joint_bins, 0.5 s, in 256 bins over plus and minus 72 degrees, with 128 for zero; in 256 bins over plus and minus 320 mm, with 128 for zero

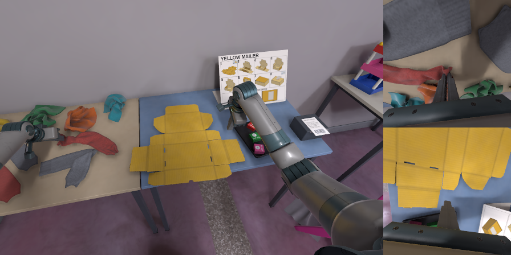R joints 36 24 -19 87 28 -101 -69, 700 -330 857, 24 -2 -97, 97 -9 24, 0. L joints 54 37 -55 44 62 -42 2, 849 497 806, 57 0 -82, 0 100 0, 4. Torso joints 789. Base. Camera 135 -16 1514, 67 -15 -73, -21 -98 0

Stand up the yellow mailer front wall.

128 128 128 128 128 128 128 0 127 128 126 133 123 127 136 0 128 128 128 128
